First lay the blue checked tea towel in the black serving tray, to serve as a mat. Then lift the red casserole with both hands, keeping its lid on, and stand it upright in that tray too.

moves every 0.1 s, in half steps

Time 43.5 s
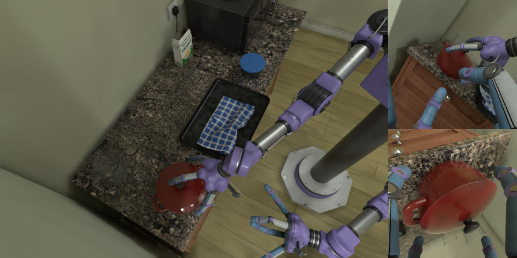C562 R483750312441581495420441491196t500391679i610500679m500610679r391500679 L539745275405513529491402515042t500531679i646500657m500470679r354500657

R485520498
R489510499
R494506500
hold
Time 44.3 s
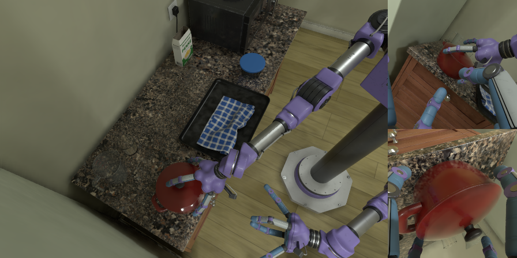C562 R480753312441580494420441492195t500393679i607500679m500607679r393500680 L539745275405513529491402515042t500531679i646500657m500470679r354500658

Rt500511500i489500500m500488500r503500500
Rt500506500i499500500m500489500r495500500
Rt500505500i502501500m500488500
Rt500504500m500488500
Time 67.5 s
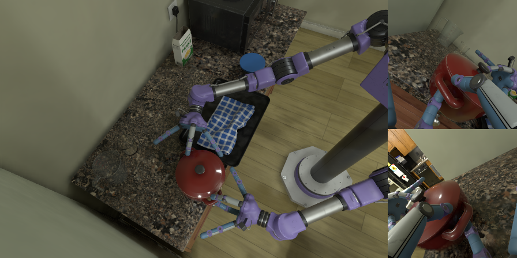C562 R474752349481524405486595526025t500489679i646500657m502533682r354500658 L502753298410515541491402515023t500510679i646500657m499467682r354500658

R501472498t500503499 L500474500t500496497i498500502m501517493r502500501
R501468498t500505496i497500502m499481492r502500502 L500472500t500490492i495500504m502531485r506500505
R501470498t500511492i493500506m500467484r506500505 L500472500t500484487i493500506m502544476r508500506
R500474500t500517488i492500506m501453476r507500506 L500476500t500485489i492500506m502547474r508500506
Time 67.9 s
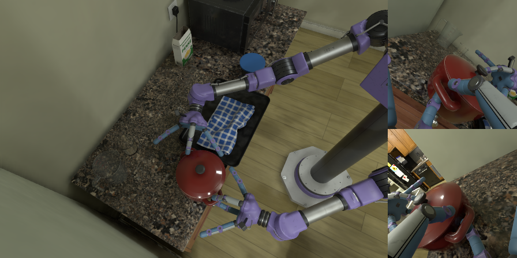C562 R474749349481523405487596526025t500496675i643500660m498540684r356500659 L502750298410515541490402515012t500498672i642500661m498467682r359500661

Rt500515490i492500506m502452474r508500506 Lt500492494i492500506r508500506
R501490502t500510493i492500506r508500506 L501492502501500502500i492500506m500536478r508500506
Rt500508494i492500505r508500506 Lt500496497i492500505r508500505
Ri492500505r508500506 Li492500505r508500505
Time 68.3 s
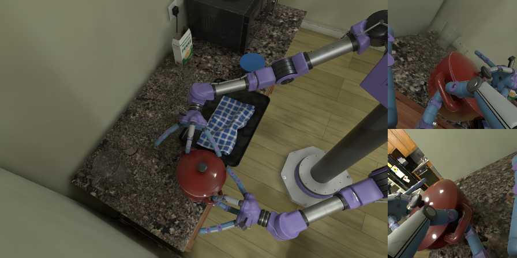C562 R474748349481523404486596525014t500502672i634500667m498535682r362500664 L502749298410515541491402515004t500495669i633500668m500471680r368500668

Ri492500505 Li492500505r508500505
Ri492500505r508500506 Li492500505r508500505
Ri492500505 Li491500505r508500505
Ri491500504 Lr508500505
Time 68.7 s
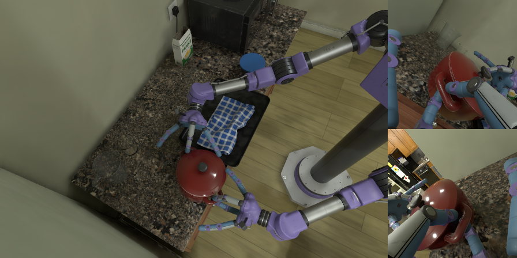C562 R474748349482522404486596525014t500502671i624500673m498535682r362500665 L502748298410515542491402515004t500495669i623500674m500471680r372501671

Ri491500504 Li495500502r509499505
Ri494500503 Li496500502m498537478r508499504
Li496500502
Li497500501r506498503
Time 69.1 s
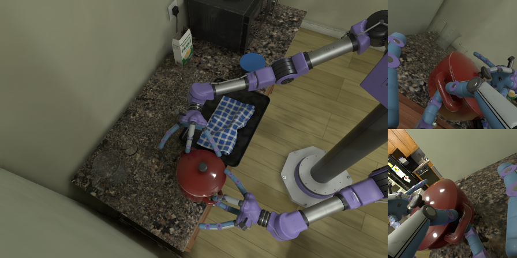C562 R474748349482522404486596525014t500502671i616500677m498535682r363500665 L502748298410515541491402515004t500495669i617500677m500471680r378502674

Lr506498503
Lt501496497
Lt501496497
Rt500507495 Lt501496497
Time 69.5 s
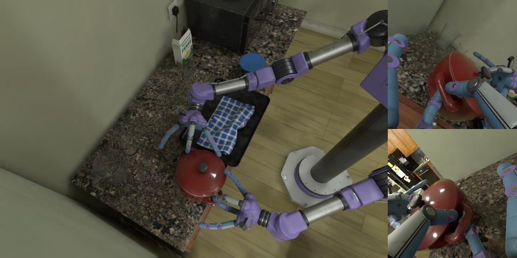C562 R474748349482522404486596525014t500502671i616500677m498535682r363500665 L502748298410515541491402515004t500495669i615500677m500471680r379502675

Lt501496497
Lt501496497m497537478
Lt501496497
Rm501457475 Lt501496497
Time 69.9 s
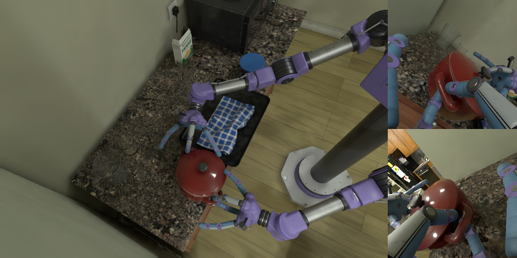C562 R474748349482522404486596525014t500502671i616500677m498535682r363500665 L502748298410515541491402515004t500495669i615500677m500471680r379502675

Lt501496497
Lt501496497
Lt501496497
Lt501496497
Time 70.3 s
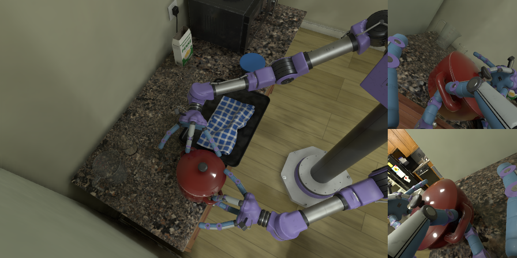C562 R474748349482522404486596525014t500502671i616500677m498535682r363500665 L502748298410515541491402515004t500495669i615500677m500471680r379502675

Lt501496497
Lt501496497m496537478
Lt501496497
Lt501496497
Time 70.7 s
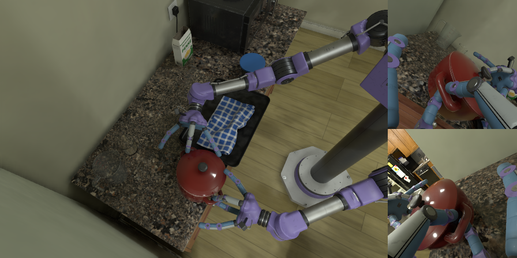C562 R474748349482522404486596525014t500502671i616500677m498535682r363500665 L502748298410515541491402515004t500495669i615500677m500471680r379502675

Lt501496497
Lt502496497
Rm501456475 Lt502496497
Lt502496497
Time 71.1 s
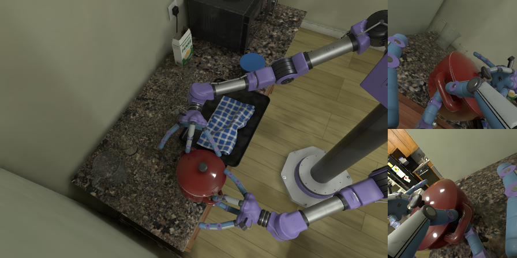C562 R474748349482522404486596525014t500502671i616500677m498535682r363500665 L502748298410515541491402515004t500495669i615500677m500471680r379502675

Lt502496497
Lt502496497
Lt502496497
Lt502496497
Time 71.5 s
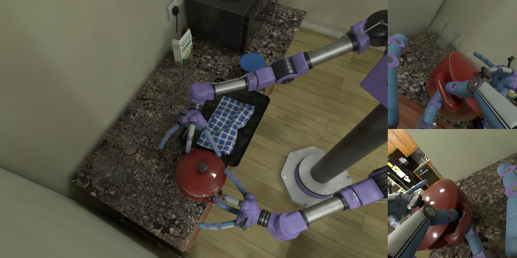C562 R474748349482522404486596525014t500502671i616500677m498535682r363500665 L502748298410515541491402515004t500495669i615500677m500471680r379502675

Lt502496497m495537477
Lt502496497
Lt502496497
Lt502496497
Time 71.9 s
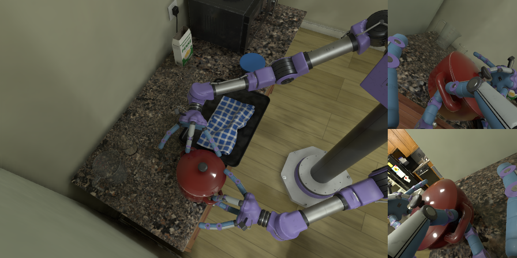C562 R474748349482522404486596525014t500502671i616500677m498535682r363500665 L502748298410515541491402515004t500495669i615500677m500471680r379502675

Lt502496497
Lt502496497
Lt502496497
Lt502496497
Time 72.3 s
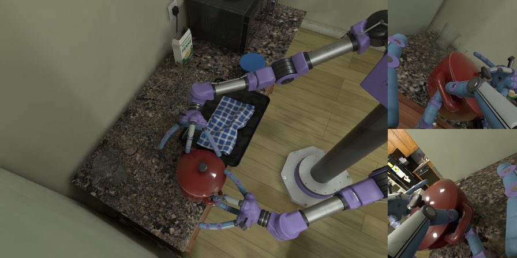C562 R474748349482522404486596525014t500502671i616500677m498535682r363500665 L502748298410515541491402515004t500495669i615500677m500471680r379502675

Lt502496497
Lt502496497
Lt502496497m494537477
Lt502496497
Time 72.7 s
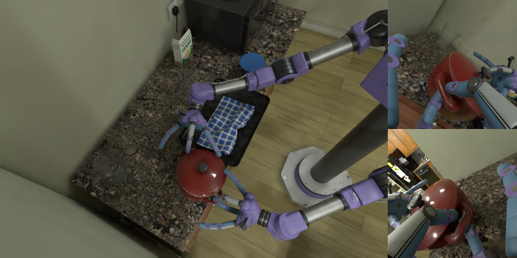C562 R474748349482522404486596525014t500502671i616500677m498535682r363500665 L502748298410515541491402515004t500495669i615500677m500471680r379502675

Lt502496497
Lt502496497
Lt502496497
Rm501456474 Lt502496497
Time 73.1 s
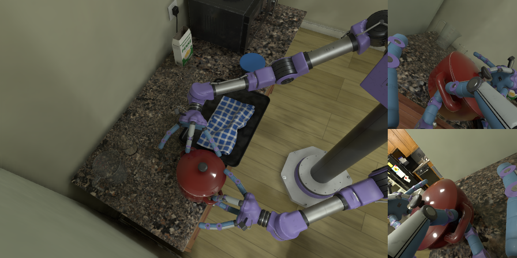C562 R474748349482522404486596525014t500502671i616500677m498535682r363500665 L502748298410515541491402515004t500495669i615500677m500471680r379502675

Lt503496497
Lt503496497
Rt500506496 Lt503496497
Lt503497497
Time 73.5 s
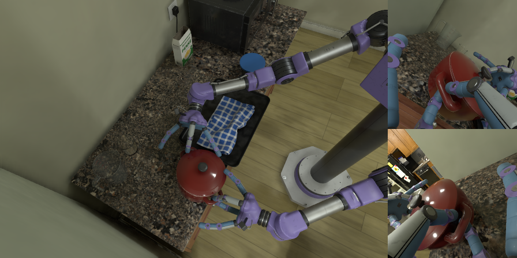C562 R474748349482522404486596525014t500502671i616500677m498535682r363500665 L502748298410515541491402515004t500495669i615500677m500471680r379502675

Lt503497497
Lt503496497
Rt500507495r508500506 Lt503496498
Lt503496498
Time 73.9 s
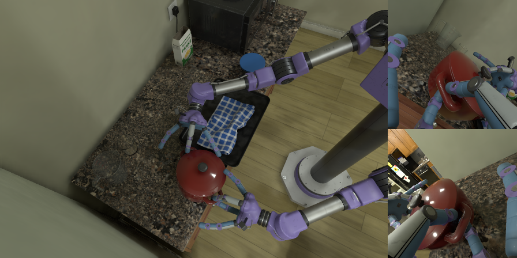C562 R474748349482522404486596525014t500501672i616500677m499535682r363500665 L502748298410514541491402515004t500495669i615500677m499472680r380502675

Lt503496497
Lt503496497m494537477
Lt503496497
Lt503497497
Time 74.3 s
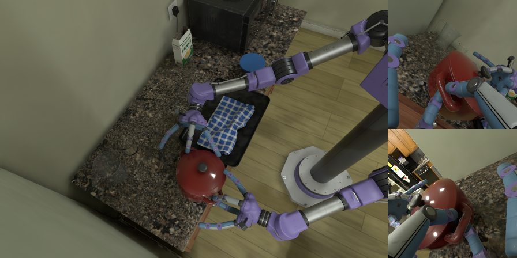C562 R474748349482523404486596525014t500501672i616500677m499535682r364500666 L502748298410514542491402515004t500495669i615500677m499471680r381502676

Lt503497497
Lt503497497
Lt503496498
Lt503496498
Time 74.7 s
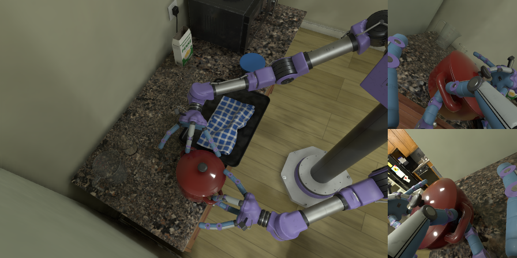C562 R474748349482522404486596525014t500501672i616500677m499535682r364500666 L502748298410514542491402515004t500496669i615500677m499472680r382502676

Lt503496498
Lt503496497
Lt503496497
Lt503496497
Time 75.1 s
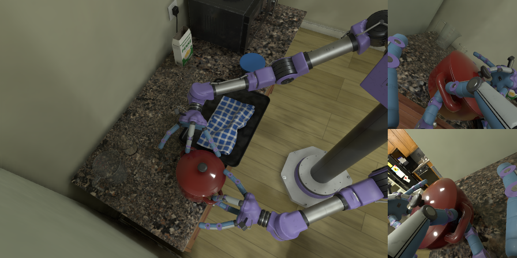C562 R474748349482522404486596525014t500501672i616500677m499535682r364500666 L502748298410514542491402515004t500495669i615500677m499471680r382502676

Lt503497497
Lt503497497
Lt503497497m494537477
Rm500457475 Lt503496498
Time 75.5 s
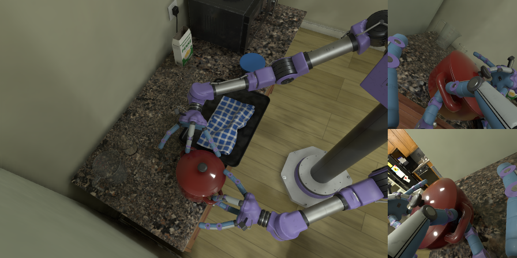C562 R474748349482522404486596525014t500501672i616500677m499535682r364500666 L502748298410514542491402515004t500495669i615500677m499472680r382502676

Lt503496498
Lt503496498
Lt503496497
Rm501457475 Lt503497497
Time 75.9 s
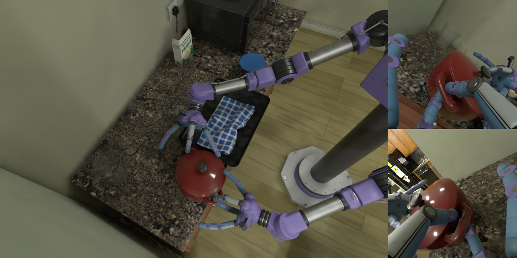C562 R474748349481523404486596525014t500501672i616500677m498535682r364500666 L502748298410514541491402515004t500495670i615500677m499471680r382502676

Lt503497497
Lt503497497
Lt503496497
Lt503496498
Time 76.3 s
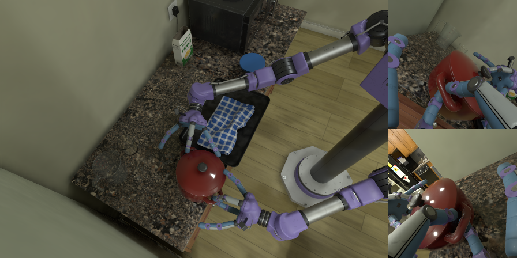C562 R474748349481522404486596525014t500501672i616500677m498535682r364500666 L502748298410514541491402515004t500495669i615500677m499472680r382502676

Lt503496498
Lt503496497
Lt503496497
Lt503497497
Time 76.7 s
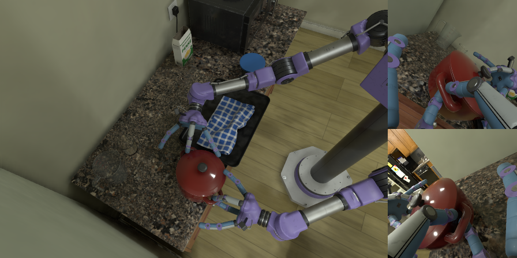C562 R474748349481523404486596525014t500501672i616500677m498535682r364500666 L502748298410514541491402515004t500495669i615500677m499471680r382502676

Lt503497497
Lt503497497
Lt503496498
Rt500508494 Lt503496498
